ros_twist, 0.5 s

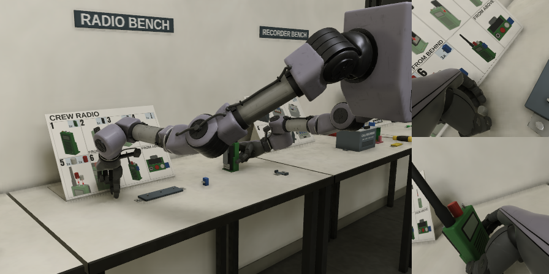R 678 104 843, -14 85 -50, 99 17 1, 54, tips 15 13 124, 24 82 125, 5 82 125, -12 43 55, -28 40 51. L 571 607 817, 0 0 -100, -98 18 0, 27, tips 15 -25 124, 22 -67 125, 5 -68 125, -11 -40 66, -27 -38 59. Base. Camera -640 875 1229, 88 -43 -19, -44 -90 -1

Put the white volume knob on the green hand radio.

right_twist: {linear: {x: 0.000, y: 0.000, z: 0.000}, angular: {x: 0.00, y: 0.00, z: 0.00}}
right_gripper: {position: 0.039}
right_thumb: {thumb_x: 0.000, thumb_y: 0.000, thumb_z: 0.000}
right_index: {index_x: 0.000, index_y: 0.000, index_z: 0.000}
right_middle: {middle_x: 0.000, middle_y: 0.000, middle_z: 0.000}
right_ring: {ring_x: 0.000, ring_y: 0.000, ring_z: 0.000}
right_little: {little_x: 0.000, little_y: 0.000, little_z: 0.000}
left_twist: {linear: {x: 0.000, y: 0.000, z: 0.000}, angular: {x: 0.00, y: 0.00, z: 0.00}}
left_gripper: {position: 0.011}
left_thumb: {thumb_x: 0.000, thumb_y: -0.009, thumb_z: 0.000}
left_index: {index_x: -0.003, index_y: 0.017, index_z: 0.000}
left_middle: {middle_x: 0.000, middle_y: 0.015, middle_z: 0.000}
left_ring: {ring_x: 0.000, ring_y: 0.000, ring_z: 0.000}
left_little: {little_x: 0.000, little_y: 0.000, little_z: 0.000}
cmd_vel: {linear: {x: 0.000, y: 0.000}, angular: {z: 0.000}}
